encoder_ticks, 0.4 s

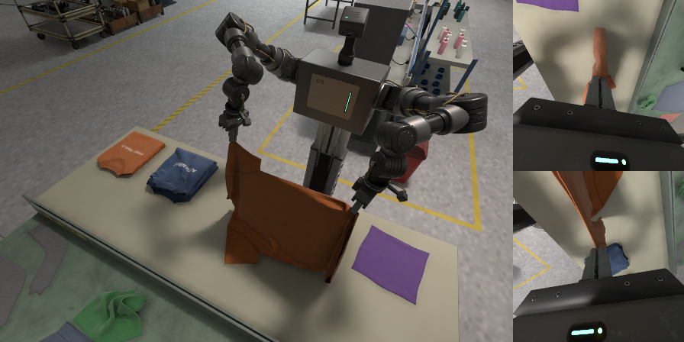R joints 131 20 -125 92 -72 32 -103, 567 -229 1337, 8 -6 -99, 98 -19 9, 3. L joints 123 32 -122 86 -69 30 44, 597 287 1295, 8 -13 -99, 98 -16 10, 2. Torso joints 938. Base. Camera 1223 287 2016, -59 -36 -72, -54 84 2
3540,2279,627,3099,1227,2410,876,3,3448,2416,662,3028,1258,2384,2548,2,938,0,0,2048

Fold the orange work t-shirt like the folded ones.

3529,2270,597,3027,1223,2425,827,4,3425,2333,630,2895,1272,2436,2488,2,938,-26,0,2065
